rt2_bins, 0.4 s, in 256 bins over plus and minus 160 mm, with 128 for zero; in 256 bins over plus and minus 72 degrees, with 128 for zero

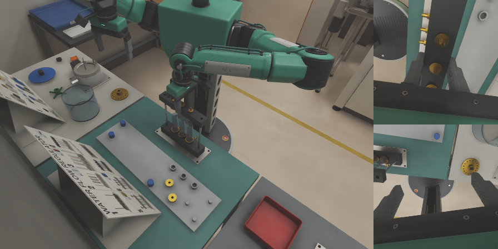R 481 -142 360, 0 0 -100, 0 -100 0, 110. L 488 122 209, 0 0 -100, 96 -29 0, 36. Camera 1052 388 826, -60 -26 -75, -42 91 2

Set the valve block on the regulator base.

0 128 128 128 128 128 128 0 128 127 120 128 128 128 252
